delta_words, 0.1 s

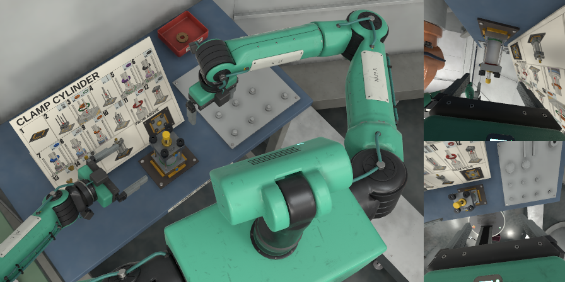R 44 1177 646, 0 100 1, 78 0 63, 110. L -167 1299 537, 72 21 66, -67 0 74, 110. Base. Camera 1436, 4 91 42, 100 -4 0

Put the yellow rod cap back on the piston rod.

R right 37 up 8 away 13 tipaway 0 L right 0 B500500500
